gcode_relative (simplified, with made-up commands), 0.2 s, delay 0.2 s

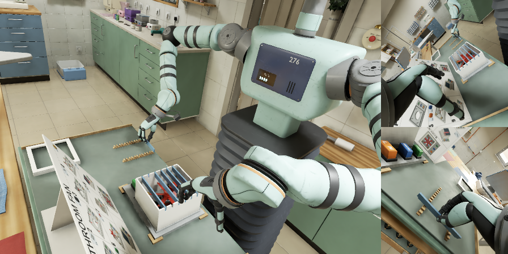R 301 -362 908, 0 0 -100, 100 -9 0, 0, tips 13 34 104, 17 46 105, 3 46 106. L 506 151 1106, 0 0 -100, -9 100 0, 81, tips 13 10 103, 18 -89 104, 3 -90 105. Base. Camera 797 367 1512, -62 -60 -51, -75 65 14

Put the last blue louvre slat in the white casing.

T1 G91 G1 X18.1 Y35.5 Z19.8
